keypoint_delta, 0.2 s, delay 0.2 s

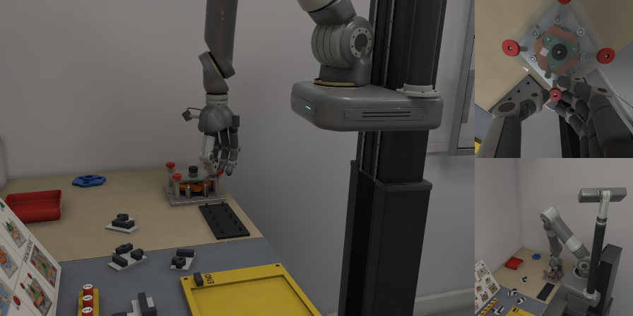R -50 371 1185, 0 100 0, 45 0 90, 19, tips 0 -19 175, 30 14 176, 0 23 178, -30 13 176. Base. Camera 467, 0 28 96, 100 -2 0

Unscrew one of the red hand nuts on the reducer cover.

R502500500528500514471500488t500509497i500500500m500491498r500499500 B500500500
